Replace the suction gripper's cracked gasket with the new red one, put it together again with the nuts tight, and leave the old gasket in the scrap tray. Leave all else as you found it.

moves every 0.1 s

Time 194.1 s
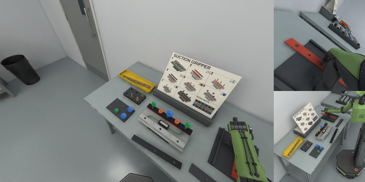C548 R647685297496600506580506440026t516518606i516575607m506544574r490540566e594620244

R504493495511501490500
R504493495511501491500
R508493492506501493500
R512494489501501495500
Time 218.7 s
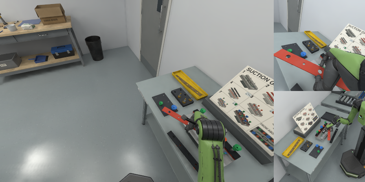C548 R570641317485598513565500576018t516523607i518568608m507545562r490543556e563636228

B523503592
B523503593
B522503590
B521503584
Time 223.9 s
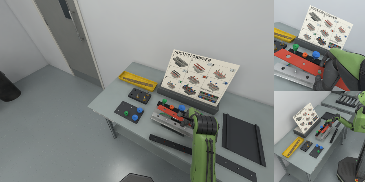C548 R565644324482598512557500582018t516523607i518567609m507545562r490543556e557637236

R487526518500492500500
R492532511500494500500
R496531505500496499500
R497523503
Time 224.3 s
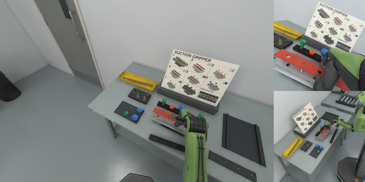C548 R561656329482598510551500586018t516523607i518567609m507545562r490543556e551638236

R498512501500499500500
R499504500
hold
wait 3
R500500501
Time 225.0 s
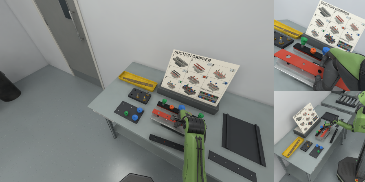C548 R561658329482598510550500586018t516523607i518567609m507545562r490543556e551638235

R501500501
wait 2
R500499500
hold
R500501500
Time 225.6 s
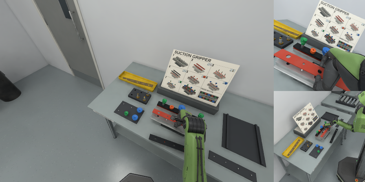C548 R561658329482598510551500586018t516523607i518567609m507545562r490543556e551638235

R500504499
R500506499
R500505499501500500500
R500505500
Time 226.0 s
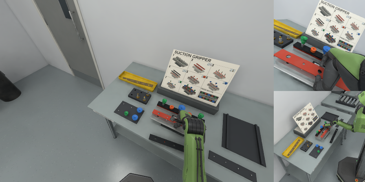C548 R561660329482598511551500586018t516523607i518567609m507545562r490543556e551638234

R500505500
R500506500
R499508500
R499509500
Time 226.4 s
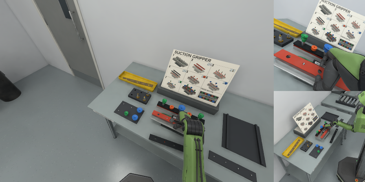C548 R561663329482598511550500586018t516523607i518567609m507545562r490543556e550638233

R500509500
R500510500
R500509500
R500507500
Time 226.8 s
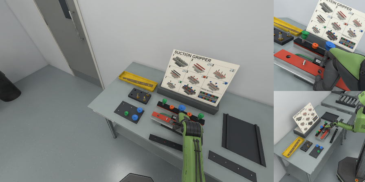C548 R561666329482598511550500586018t516523607i518567609m507545562r490543556e550638232

R500505500
hold
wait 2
R500500500500500500500t500501499i500497498
Rt499500500i500499500
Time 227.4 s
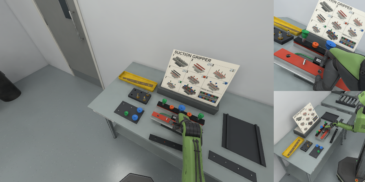C548 R561667329482598511550500586018t516523607i518567609m507545562r490543556e550638231

Rt500498500i500502500
Rt500497500i500503500
Rt500495500i500507500m500500501r500499501
Ri499507499m500499506r500498505
